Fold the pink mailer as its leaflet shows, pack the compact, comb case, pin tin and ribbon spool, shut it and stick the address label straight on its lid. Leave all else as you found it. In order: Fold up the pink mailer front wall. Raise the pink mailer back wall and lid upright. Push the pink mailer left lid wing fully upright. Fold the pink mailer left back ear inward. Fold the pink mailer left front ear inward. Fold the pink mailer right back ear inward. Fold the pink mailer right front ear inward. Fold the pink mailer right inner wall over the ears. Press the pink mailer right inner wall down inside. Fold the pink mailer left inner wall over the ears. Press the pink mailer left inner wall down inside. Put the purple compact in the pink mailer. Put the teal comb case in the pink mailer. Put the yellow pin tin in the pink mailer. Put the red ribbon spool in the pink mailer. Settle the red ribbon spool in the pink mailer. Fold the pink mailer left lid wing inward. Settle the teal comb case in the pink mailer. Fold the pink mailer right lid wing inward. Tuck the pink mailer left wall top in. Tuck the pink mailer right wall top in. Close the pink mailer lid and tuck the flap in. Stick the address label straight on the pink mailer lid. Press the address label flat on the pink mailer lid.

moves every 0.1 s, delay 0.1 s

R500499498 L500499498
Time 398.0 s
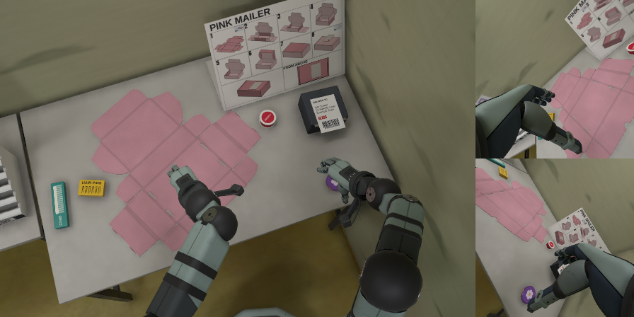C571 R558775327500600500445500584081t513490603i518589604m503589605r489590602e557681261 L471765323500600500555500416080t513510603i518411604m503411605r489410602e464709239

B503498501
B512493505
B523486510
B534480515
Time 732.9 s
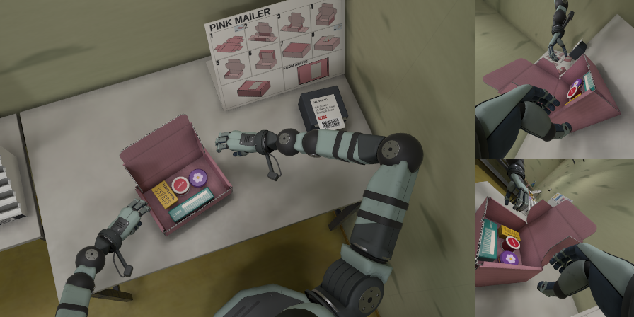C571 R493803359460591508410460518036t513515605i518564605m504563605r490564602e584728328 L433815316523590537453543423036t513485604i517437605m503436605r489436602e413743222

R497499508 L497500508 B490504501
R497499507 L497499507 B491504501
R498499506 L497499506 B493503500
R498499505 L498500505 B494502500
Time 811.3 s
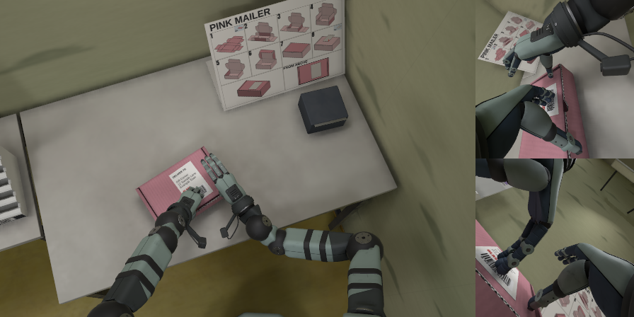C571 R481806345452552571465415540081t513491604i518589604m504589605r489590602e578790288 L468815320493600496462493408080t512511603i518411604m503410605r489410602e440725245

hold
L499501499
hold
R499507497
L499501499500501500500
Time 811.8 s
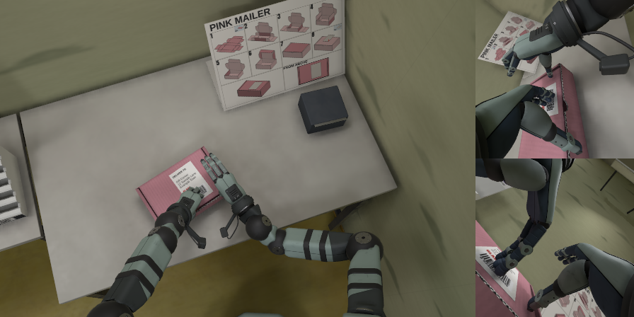C571 R481806345452552571466415540081t513490603i518589604m504589605r489590602e578790288 L468815320493600496462493408080t512511603i518411604m503410605r489410602e440725245

L498501499
L497501498500502500500
L497500498499502500500
L497500498499502500500
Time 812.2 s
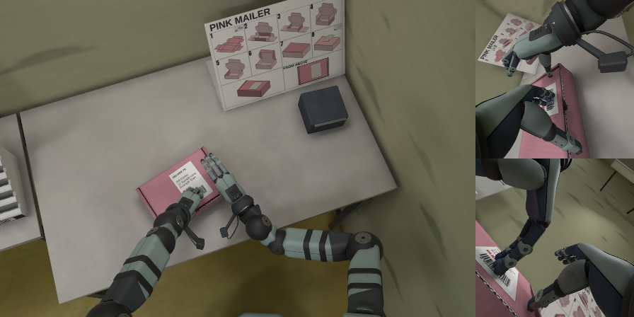C571 R481806345452552571466415540081t513490603i518589604m504589605r489590602e578790288 L467815320493600496459493409080t512511603i518411604m504409605r489410602e439725245

L497501499500502500500
hold
Rt503485493
Rt503486493 Lm499502500
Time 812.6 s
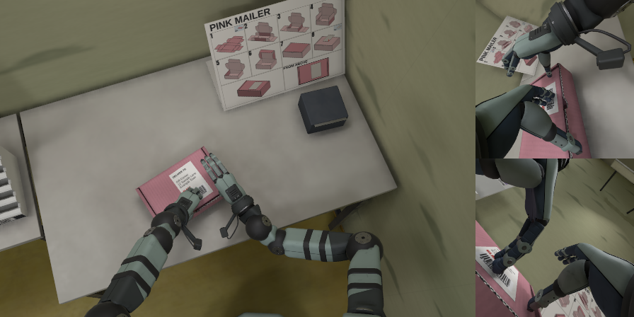C571 R481806345452552571466415540081t513491604i518589604m504589605r489590602e578790288 L467816320493600497457494410080t512511603i518411604m503409605r489410602e439725245

Rt503486494
Rt503487494
Lm500503501
Rt503487494 L499500499
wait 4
Rt503487494
Lm499503501
hold
hold
Rt503488494
Rt502488494
R499507497t502488495
Rt502488495
Rt502489495
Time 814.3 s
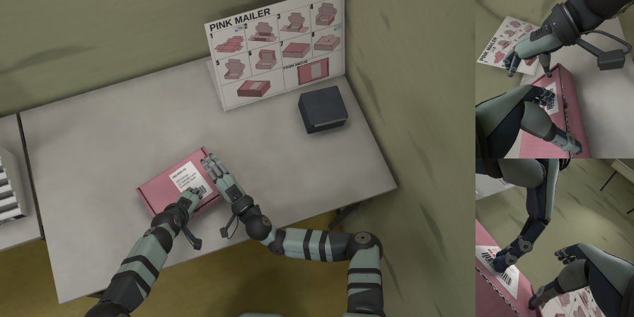C571 R481807345452552571466415540081t513493604i518589604m504589605r489590602e578790288 L467815320493600497457494410080t512511603i518411604m503411605r489410602e438725244

Rt503489495 Lm500502500
Rt503489495
R499506498
Rt503490496
R499506498 Lm501501501
Rt503491496
R499507498t503491496
hold
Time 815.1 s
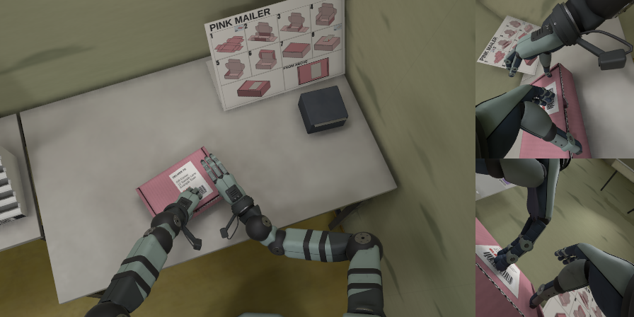C571 R481807345452553571465415540081t513494604i518589604m504589605r489590602e578790288 L466815320493600497458494410080t512511603i518411604m503411606r489410602e439725244

R499506498
R499506498 Lm500501500
hold
R499506498
hold
R499507498
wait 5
Lm501500500
hold
hold
L500502499
L500503499
hold
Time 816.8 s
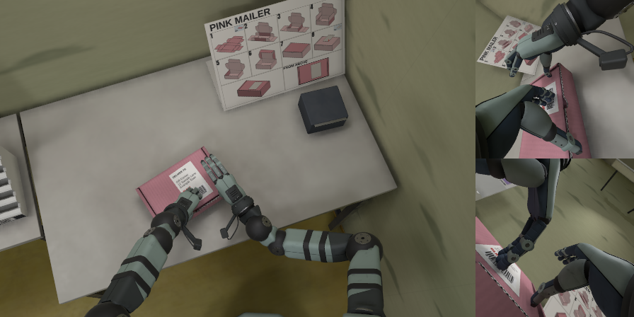C571 R481807344452553571465415540081t512496604i518589604m504589605r489590602e578790288 L466816320493600497458494410080t512511603i518411604m503411605r489410602e439725245

hold
L499503499m500500501
L498504500
L495504505
L492504509
L489504512m499497500
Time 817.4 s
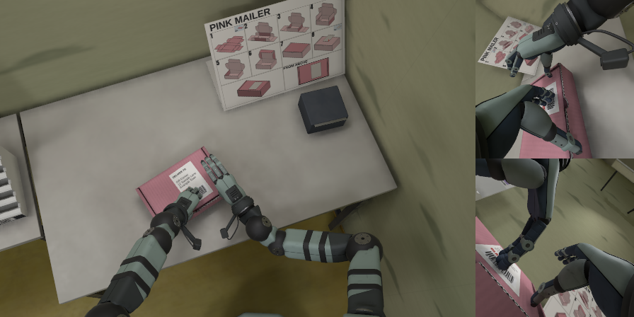C571 R481807344452552571465415540081t513496604i518589604m504589605r489590602e578791288 L466816321493600498457495410080t512511603i518411604m505413605r489410602e439727245

L488504512m498497500
L489504512
R499507499 L489504512m497497500
L489504512
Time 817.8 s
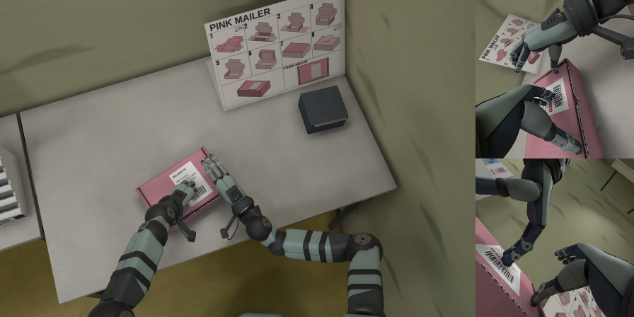C571 R481807344452552571465415540081t512496604i518589604m504589605r489590602e578791288 L462815326493600498457495410080t512511603i518411604m505411605r489410602e440730247

L489504511m496498501
L489503511
L489504511
L489504512
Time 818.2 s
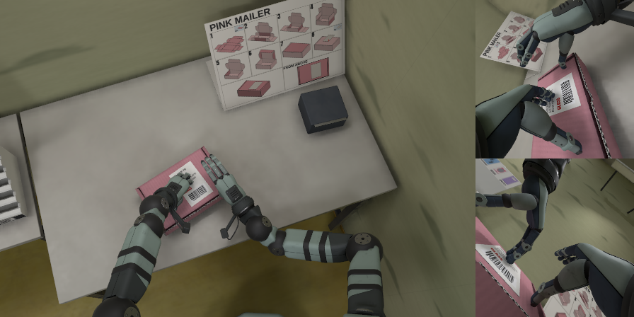C571 R481807344452552571465415540081t513496604i518589604m504589605r489590602e578791288 L459815331493600498457495410080t512511603i518411604m504409605r489410602e441734248

L489504512498499501500
L489504511m497501500
L490504509
L493504505m497501501
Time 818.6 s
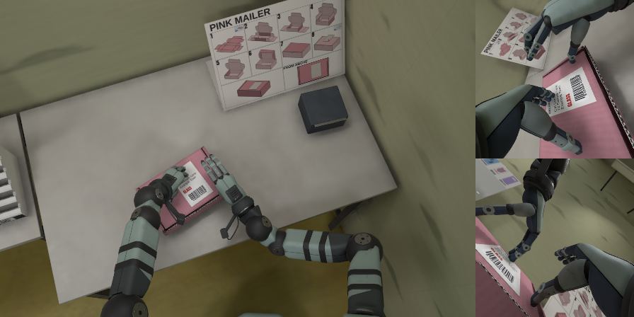C571 R481807344452552571465415540081t513496604i518589604m504589605r489590602e578791288 L455815337493600497457495410080t512511603i518411604m503409605r489410602e444740250

Lm498501501
Lm498501501
hold
L496505498
L491504494
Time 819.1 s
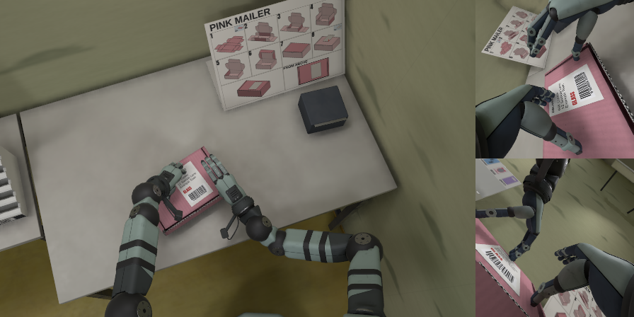C571 R481807344452552571465415540081t513496604i518589604m504589605r489590602e578791288 L454815338493600498457495410080t512511603i518411604m503410605r489410602e444741250

L487504490
L488504488
L493504487m499506502
L501504485m500508502
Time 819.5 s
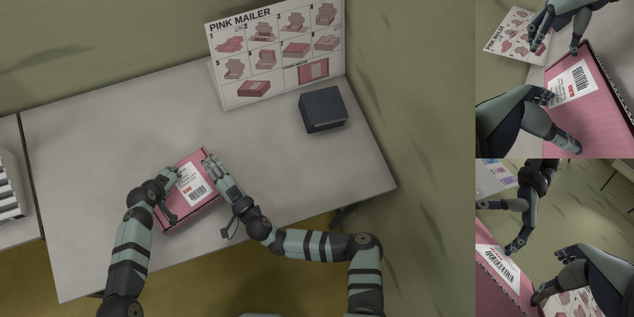C571 R481807344452553570465415540081t513496604i518589604m504589605r489590602e578790288 L451815334493600498457495410080t512511603i518411604m501404604r489410602e440737248

L506504484m501510502
L509504484m502511502
L509504484m502510502
L510504484m503510502
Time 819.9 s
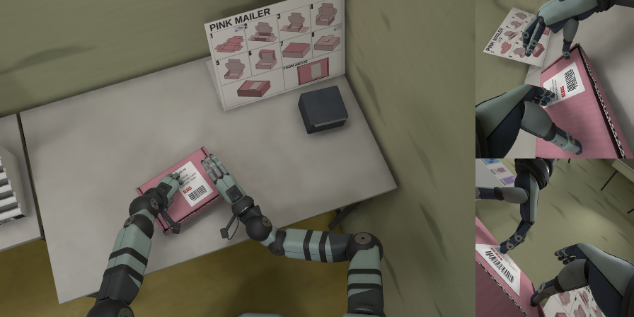C571 R481807344452553570465415540081t513496604i518589604m504589605r489590602e578790288 L454815328493600498458495409080t512511603i518411604m500409605r489410602e438731246

L510505484
L510505484
L510505484m503506502
L510504484m504506502
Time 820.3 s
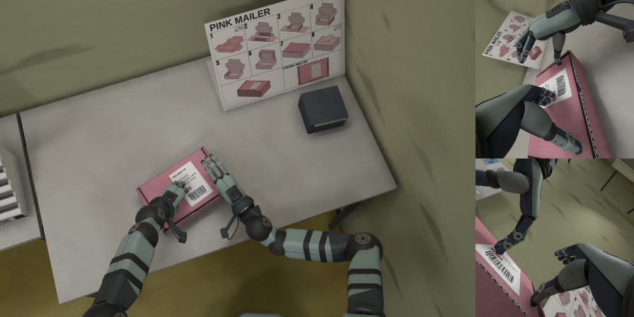C571 R481807344452553571465415540081t513496604i518589604m504589605r489590602e578790288 L458815323493600498458495409080t512511603i518411604m501412605r489410602e436727244

L510505484
L510505484m504504501
L510504485
L511504490m503503501
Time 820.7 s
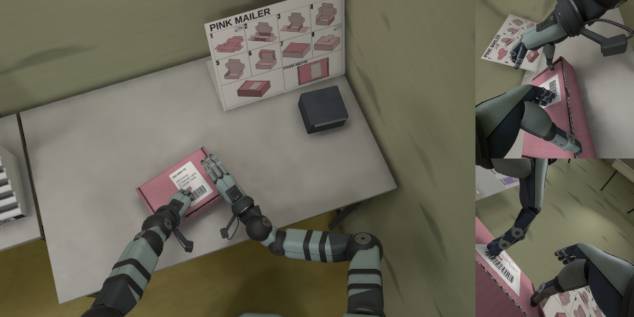C571 R481807344452553571465415540081t513496604i518589604m504589605r489590602e578790288 L462816317493600498458495409080t512511603i518411604m504413606r489410602e436724243

L512504497
L513504503m502501501
L513504507
L514504508m501496500
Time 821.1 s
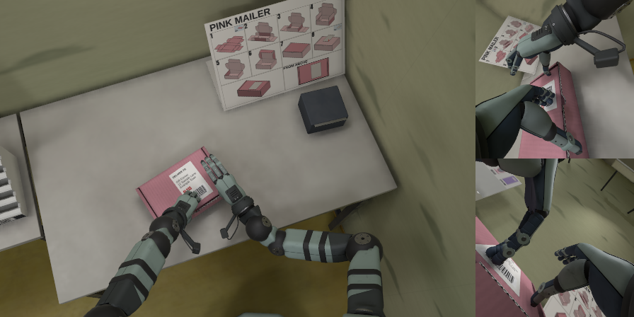C571 R481807344453553571465415540081t512496604i518589604m504589605r489590602e578790288 L467815318493600497458495409080t512511603i518411604m505418606r489410602e439724244

L514504509m501493499
L514504509m500491499
L512504510m500490499
L503503511m500491499
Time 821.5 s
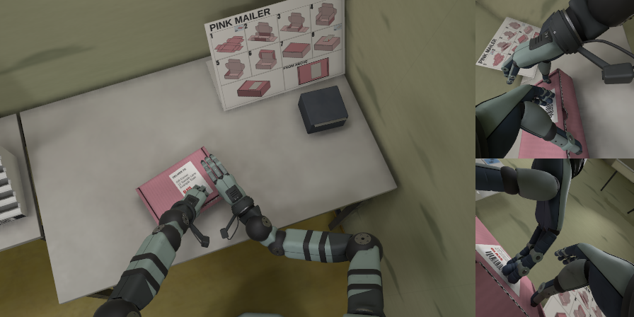C571 R481807344452553571465415540081t513496604i518589604m504589605r489590602e578791288 L472816322493600497458494409080t512511603i518411604m505415605r489410602e444726247

L495503512m500491499
L490503513
L489503513m498495500
L488503513
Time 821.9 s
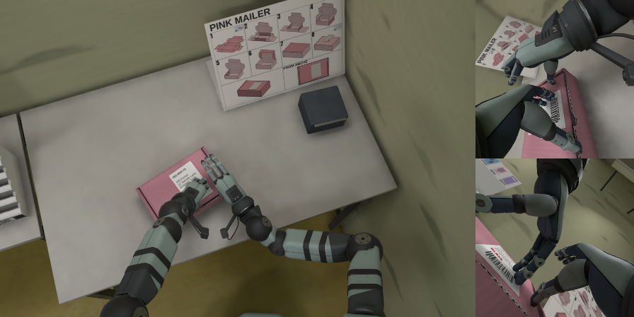C571 R481807344452553571465415540081t513496604i518589604m504589605r489590602e578791288 L470816328493600497457494410080t512511603i518411604m506407604r489410602e446730249

L488503512m497499501
L488504512m497501501
L488504512m497503501
L488504512m496504501
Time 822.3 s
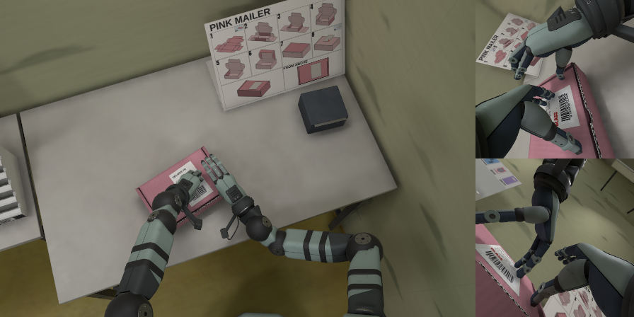C571 R481807344452552571465415540081t513496604i518589604m504589605r489590602e578791288 L466815334493600497457495410080t512511603i518411604m505405604r489410602e447735250

L487504513m496505502
L487504513
L488504509m497504502
L492505501m497504501
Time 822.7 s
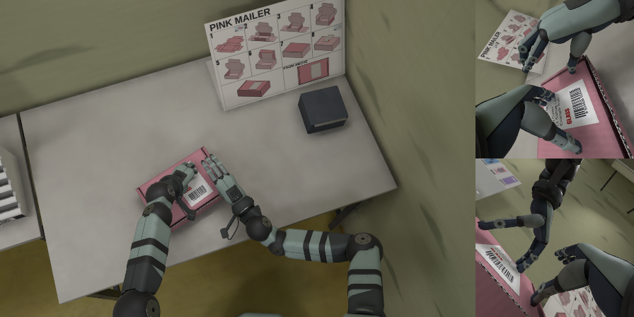C571 R481807344452552571465415540081t513496604i518589604m504589605r489590602e578791288 L462815339493600497457495410080t512511603i518411604m504409605r489410602e449741252

L495505494
L497505487
L499504483m498507502
L501504481m500509502
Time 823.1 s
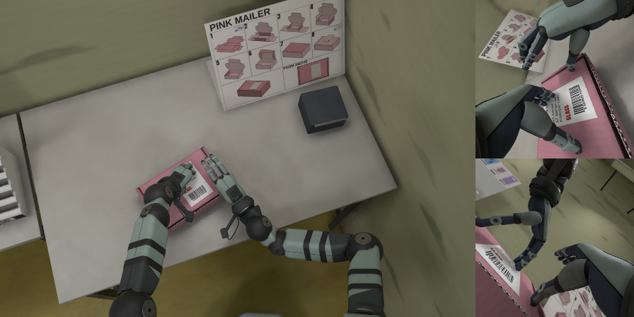C571 R481807344452553570465415540081t513496604i518589604m504589605r489590602e578791288 L461815336493600498457495410080t512511603i518411604m500405604r489410602e446737250

L502504481m500510502
L502504481m501510502
L502504483m501510502
L501504489m502510502
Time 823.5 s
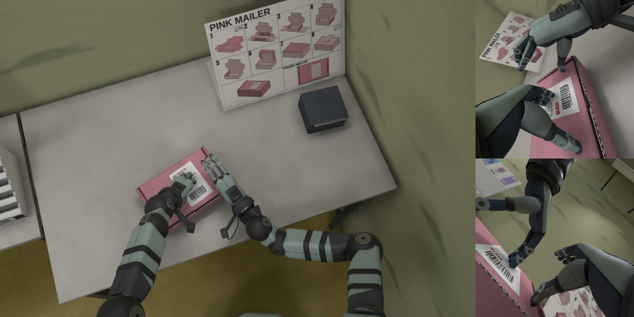C571 R481807344452553570465415540081t513496604i518589604m504589605r489590602e578790288 L462815329493600498458495409080t512511603i518411604m500408604r489410602e442731248

Lm502510502
Lm502509502
Lm503509502
hold
Lm503508502
Lm504508502
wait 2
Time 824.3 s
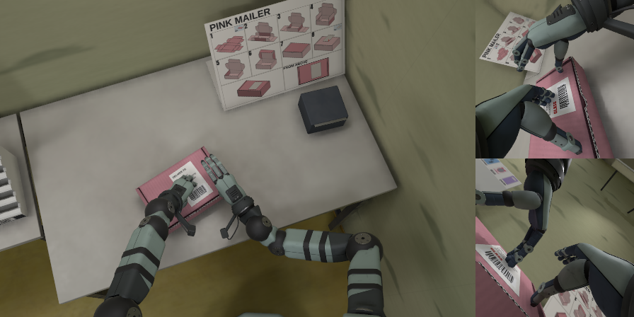C571 R481807344452553570465415540081t513496604i518589604m504589605r489590602e578790288 L462815328493600498458495409080t512511603i518411604m503412606r489410602e442730247

R498499498 L500497496m503506501
R499489498 L500486495
R505482499500499499500 L495480491500500500500
R516481501499499499500t500497500 L488480484502500499500m499495499
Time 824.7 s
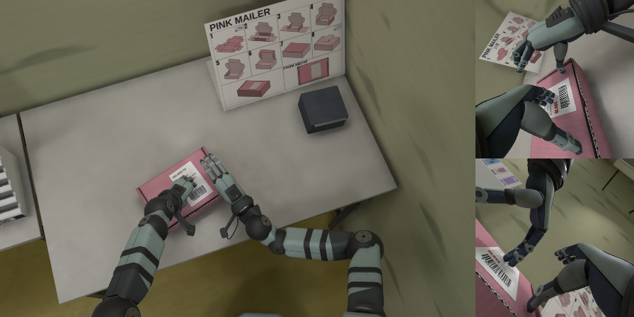C571 R482804345453554570464416540081t515486600i518589604m504589605r489590602e580788289 L462811327493600497458494410080t512511603i518411604m506418607r489410602e441725246

R522484502498499499500t498502502 L486484479503500498500m498493499
R523486502498499499500t497503502 L485486479503500498500m498494499
R523486503498499499500e525485497 L485488480503500498500
R523487504498499499500t499502501 L485488480503500498500
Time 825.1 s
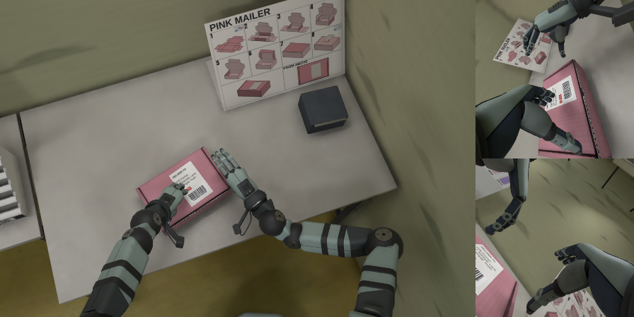C571 R492798346453557568462418542081t513488602i518589604m504589605r489590602e591781289 L456805319496600501458499409080t512511603i518411604m504411606r489410602e432718238

R523487503498498498500 L484487479503500498500
R524486503498498498500 L484487479503500498500
R524487504498499498500 L484487480503500498500
R523488504497499499500 L484487480503500498500
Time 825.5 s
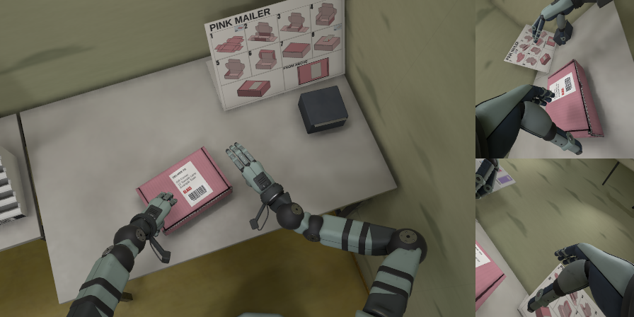C571 R502793348453560565459420544081t513490603i518589604m504589605r489590602e602772286 L449800311498600506458504409080t512511603i518411604m503411606r489410602e425712229

R522488504497498499500 L484486479503500498500
R522488503498498498500 L484487478503500498500
R524488503498499498500 L484487478503500498500
R523489501498499498500 L485488480503500498500
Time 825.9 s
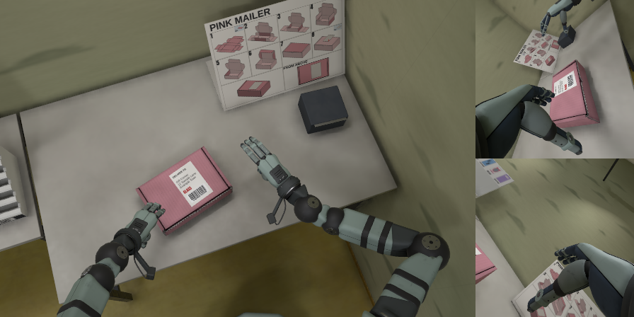C571 R512788350453563561456423546081t513490603i518589604m504589605r489590602e610764282 L442794302501599510458510410080t512511603i518411604m503411606r489410602e418708218

R517492500498499499500 L489492486502500499500e488500484
L495496494
R501499500
hold
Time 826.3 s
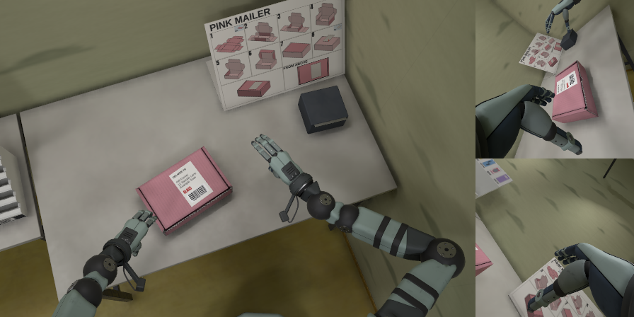C571 R516786350453565560455424547081t513490603i518589604m504589605r489590602e613761280 L440792299502599512458512410080t512511603i518411604m503411606r489410602e414708214

hold
hold
hold
L499499498
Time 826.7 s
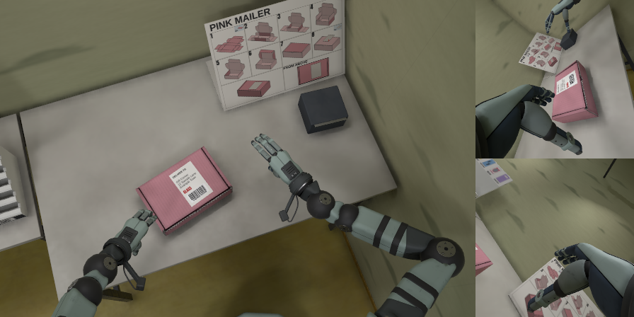C571 R516786350453565560455424547081t513490603i518589604m504589605r489590602e613761280 L440792299502599512458512410080t512511603i518411604m503411606r489410602e414708214

hold
hold
hold
hold
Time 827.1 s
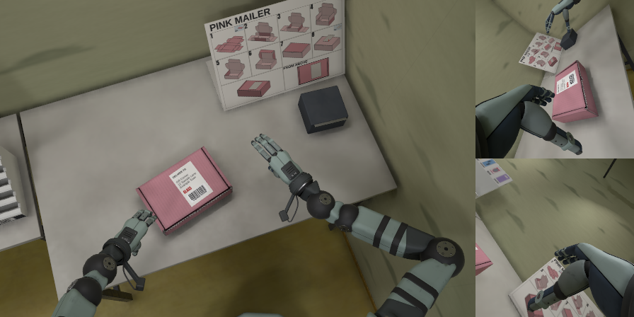C571 R516786350453565560455424547081t513490603i518589604m504589605r489590602e613761280 L439792299502599512458512410080t512511603i518411604m503411606r489410602e414708213

hold
hold
hold
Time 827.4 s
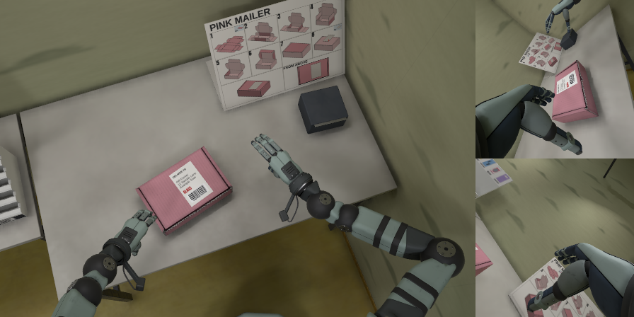C571 R516786350453565560455424547081t513490603i518589604m504589605r489590602e613761280 L439792299502599512458512410080t512511603i518411604m503411606r489410602e414708213

hold
hold
hold
hold
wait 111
done
